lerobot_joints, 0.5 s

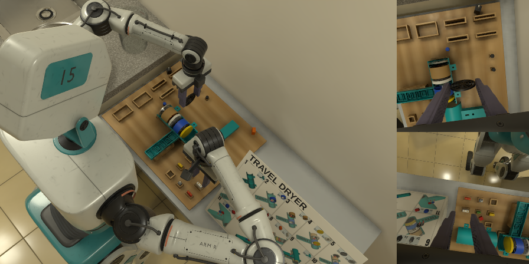R joints 108 62 -91 136 -73 94 -105, 304 -224 157, 0 0 -100, 1 100 0, 34. L joints 102 12 -98 79 103 -87 -25, 491 21 128, 0 0 -100, 100 -2 0, 57. Torso joints 362. Base. Camera -56 -466 1279, 37 29 -89, 72 -69 7
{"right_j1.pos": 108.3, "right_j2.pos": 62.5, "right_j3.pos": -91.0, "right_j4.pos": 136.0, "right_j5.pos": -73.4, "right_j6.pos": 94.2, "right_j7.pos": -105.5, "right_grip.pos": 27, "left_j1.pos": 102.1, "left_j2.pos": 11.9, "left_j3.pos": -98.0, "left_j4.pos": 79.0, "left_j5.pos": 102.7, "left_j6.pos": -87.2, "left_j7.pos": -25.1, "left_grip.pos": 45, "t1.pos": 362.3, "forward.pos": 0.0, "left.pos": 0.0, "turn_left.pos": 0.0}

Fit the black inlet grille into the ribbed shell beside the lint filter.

{"right_j1.pos": 108.3, "right_j2.pos": 62.3, "right_j3.pos": -91.1, "right_j4.pos": 135.9, "right_j5.pos": -73.4, "right_j6.pos": 94.2, "right_j7.pos": -105.4, "right_grip.pos": 27, "left_j1.pos": 100.7, "left_j2.pos": 2.1, "left_j3.pos": -98.5, "left_j4.pos": 82.9, "left_j5.pos": 102.3, "left_j6.pos": -83.6, "left_j7.pos": -11.7, "left_grip.pos": 37, "t1.pos": 362.1, "forward.pos": 0.0, "left.pos": 0.0, "turn_left.pos": 0.0}
